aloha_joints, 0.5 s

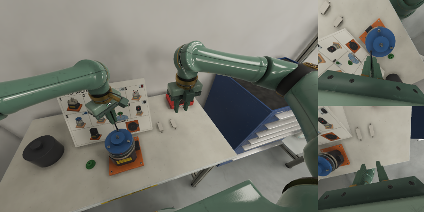R joints 84 49 -78 115 127 -120 108, 416 -214 263, 0 0 -100, -3 -100 0, 30. L joints 91 20 -92 92 120 -105 -40, 467 56 232, 0 -1 -100, -57 82 -1, 4. Torso joints 410. Base. Camera 120 -25 628, 66 -21 -72, -31 -95 0
[1.595, 0.351, -1.605, 1.601, 2.102, -1.833, -0.701, 0.04, 1.466, 0.859, -1.353, 2.006, 2.222, -2.099, 1.878, 0.27, 0.410, 0.000, 0.000, 0.000]

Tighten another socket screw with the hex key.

[1.463, 0.346, -1.432, 1.604, 2.069, -2.016, -1.730, 0.00, 1.466, 0.859, -1.353, 2.005, 2.221, -2.100, 1.879, 0.27, 0.410, 0.000, 0.000, 0.000]
